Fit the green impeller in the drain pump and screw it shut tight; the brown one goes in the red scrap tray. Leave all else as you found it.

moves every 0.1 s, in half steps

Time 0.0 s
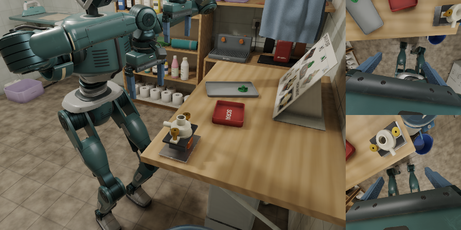C533 R474588424500600500436500423110e410544387 L500564491500600500436500423110e531541551

hold
B505499500
B518498500
B533496500
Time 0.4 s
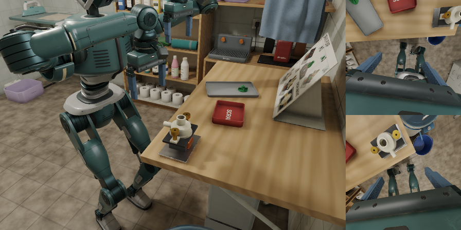C533 R477587422500600500436500423110e412544386 L502564488500600499436500423110e533541549

B540496500
B536496500
B521498500
hold
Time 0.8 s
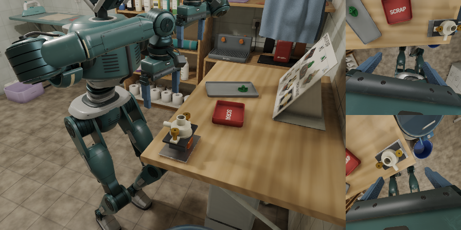C533 R486588411499600500436500423110e422544375 L512564478500600500436500423110e542541539

hold
hold
hold
hold
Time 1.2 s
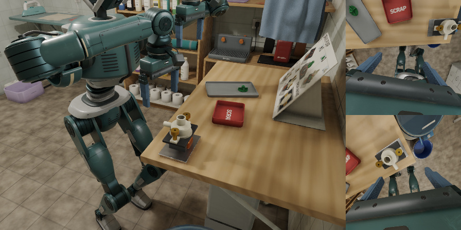C533 R485588412500600500436500423110e421544376 L511564479500600500436500423110e542541539

hold
R489500489 L499510487500546500460e494484500
R474500474 L497522473500590500460e488474498
R455500454 L495530461500612500460e494484481
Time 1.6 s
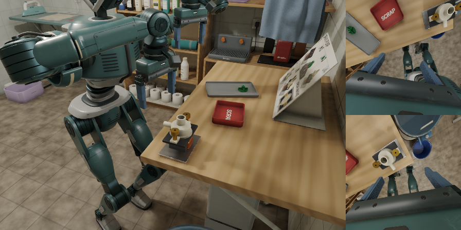C533 R482588409500600500436500423110e418544374 L511567475500600500411500455091e541539539

R440500438 L494534455500614500460e500496468
R430500430 L495536452500614500460e508510456
R423500424 L495538452500614500461e512524450
R422498422 L495536452500614500500e513532447
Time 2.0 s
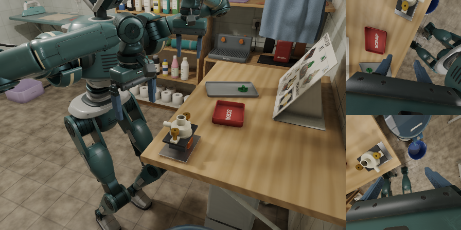C533 R467588394500600500436500423110e401548370 L510574466500600500406500534055e542540530

R422500422 L495538452498614501500e505518455
R423500424 L495536452498614501500e502514458
R420500423 L496536454500614500500e503522455
R420500423 L496536454500614500500e503532449
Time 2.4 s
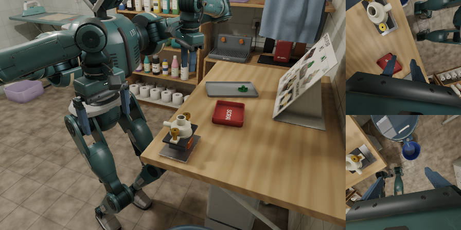C533 R451588379500600500436501423110e382554369 L509582456500600501460499592038e543545520

R423500424 L495536452498614501500e502534452
R427500429 L495536452498616501500e500536452
R436500435 L495536452497614499500e498536453
R452500453 L495536452497614499500e496536454
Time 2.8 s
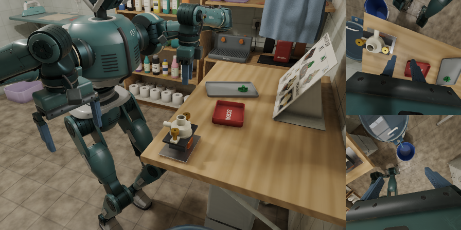C533 R437588364500600501436501423110e368559372 L508590446500600500539500592038e543552510

R470500469 L495538452498614501500e493532457
R486500486 L496538454500614500500e492532460
L496536454499614498500e490530461
L495534452497614499500e488528462
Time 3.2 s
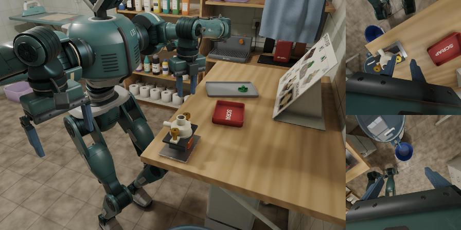C533 R434588362500600500436500423110e365560373 L507597436500600500594500534038e541559501

L495536452498608501500e487526464
L497532460500578500500e487518469
L497524471499544498500
L499516483499518498500
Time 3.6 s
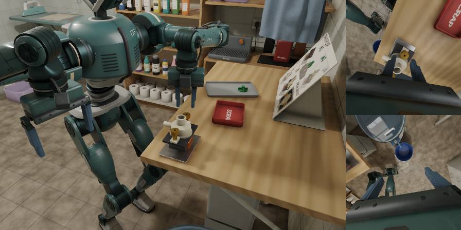C533 R434588362500600500436500423110e365560373 L506603428500600500599500487038e538563494

L500510494
L500506500
L500506500
hold
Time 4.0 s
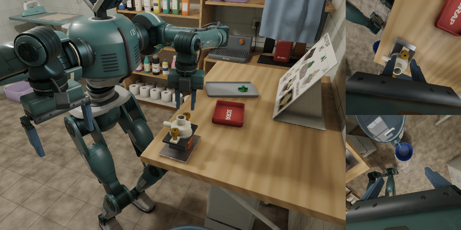C533 R434588362500600500436500423110e365560373 L506605428500600500599500486038e538564494

L500504500
hold
hold
hold
L503506503498502501503
